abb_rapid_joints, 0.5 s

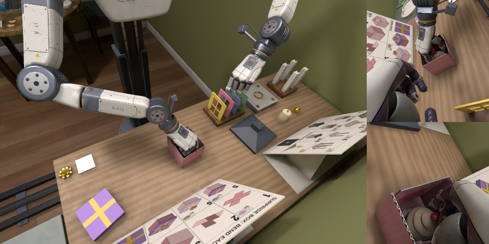R joints 40 27 -75 88 25 -44 30, 524 -21 41, 6 -1 -100, 77 64 4, 29, tips 16 15 124, 15 75 126, 7 45 63, -10 42 56, -22 41 51. L joints 115 50 -148 109 -39 22 115, 471 206 220, 0 0 -100, -26 97 0, 15, tips 17 -25 106, 17 -68 108, 6 -44 74, -10 -40 66, -22 -39 60. Torso joints 843. Camera 796 -249 687, -48 36 -80, 50 86 8
T_ROB_R: MoveAbsJ [40.0,26.6,-75.4,88.4,25.1,-44.3,30.1], vmax, fine, tool0;
T_ROB_R: g_MoveTo 29.5;
T_ROB_R: Set_thumb [16.0,15.4,124.2];
T_ROB_R: Set_index [15.0,74.8,125.6];
T_ROB_R: Set_middle [6.5,44.9,62.8];
T_ROB_R: Set_ring [-9.7,42.4,56.2];
T_ROB_R: Set_little [-21.6,41.5,51.3];
T_ROB_L: MoveAbsJ [114.8,50.4,-147.7,108.6,-39.4,21.9,114.7], vmax, fine, tool0;
T_ROB_L: g_MoveTo 15.2;
T_ROB_L: Set_thumb [16.9,-25.4,105.9];
T_ROB_L: Set_index [17.1,-67.8,107.5];
T_ROB_L: Set_middle [6.5,-43.5,74.3];
T_ROB_L: Set_ring [-10.0,-40.3,66.4];
T_ROB_L: Set_little [-21.5,-39.3,59.8];
Set_torso [842.9];

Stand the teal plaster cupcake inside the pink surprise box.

T_ROB_R: MoveAbsJ [40.0,26.7,-75.4,88.4,25.1,-44.3,30.2], vmax, fine, tool0;
T_ROB_R: g_MoveTo 37.7;
T_ROB_R: Set_thumb [15.7,9.0,124.4];
T_ROB_R: Set_index [15.1,82.2,125.9];
T_ROB_R: Set_middle [6.5,44.4,64.2];
T_ROB_R: Set_ring [-9.8,42.0,57.0];
T_ROB_R: Set_little [-21.0,40.6,52.1];
T_ROB_L: g_MoveTo 15.7;
T_ROB_L: Set_index [16.7,-67.9,107.5];
T_ROB_L: Set_middle [6.5,-43.5,74.4];
T_ROB_L: Set_ring [-10.0,-41.0,66.0];
T_ROB_L: Set_little [-20.6,-39.3,59.4];
